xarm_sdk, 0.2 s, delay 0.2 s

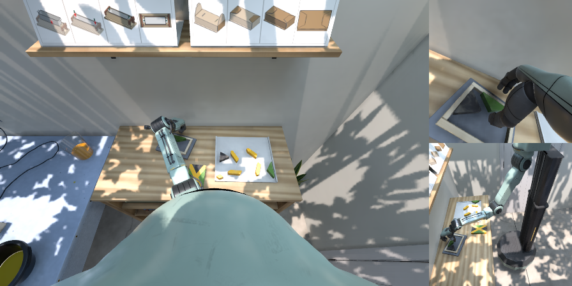R 716 224 72, 0 0 -100, 96 -28 0, 66, tips 19 14 149, 30 98 150, 8 99 150, -13 48 79. Base. Head 0 56. Camera 101 0 891, 56 0 -83, 0 -100 0
arm.set_servo_cartesian([715.9, 223.9, 72.2, 179.9, -0.1, 73.7])
arm.set_gripper_position(484)
arm.move_thumb(19.5, 13.9, 148.6)
arm.move_index(30.3, 98.4, 149.6)
arm.move_middle(7.9, 98.8, 149.6)
arm.move_ring(-13.2, 48.1, 79.3)
base.move(0.0, 0.0, 0.0)
head.move(-0.1, 56.0)

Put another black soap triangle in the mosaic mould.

arm.set_servo_cartesian([689.5, 167.8, 89.9, 180.2, 0.0, 82.6])
arm.set_gripper_position(486)
arm.move_index(30.3, 98.3, 149.6)
arm.move_middle(7.9, 98.4, 149.6)
arm.move_ring(-13.2, 48.3, 79.0)
base.move(0.1, 0.0, 0.0)
head.move(0.1, 56.0)
